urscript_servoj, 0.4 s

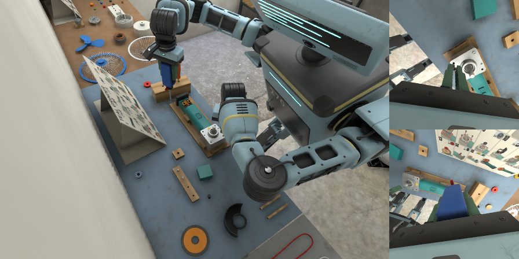R joints 126 54 -80 107 102 -106 15, 469 -280 278, 0 0 -100, 64 -77 0, 42. L joints 111 3 -91 113 -94 91 -17, 318 -60 118, 0 0 -100, 80 -60 0, 8. Torso joints 418. Base. Camera 662 385 861, -25 -54 -81, -92 39 3
servoj([2.1968, 0.9377, -1.3887, 1.8590, 1.7729, -1.8524, 0.2617]) # right
rq_move(158) # right
servoj([1.9417, 0.0520, -1.5863, 1.9648, -1.6451, 1.5818, -0.2991]) # left
rq_move(237) # left
set_torso([0.418])
set_base([0.000, 0.000, 0.0000])

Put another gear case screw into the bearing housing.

servoj([2.1981, 0.9376, -1.3877, 1.8588, 1.7743, -1.8538, 0.2622]) # right
rq_move(181) # right
servoj([1.9213, 0.0463, -1.6098, 1.9586, -1.6733, 1.5645, -0.2979]) # left
rq_move(242) # left
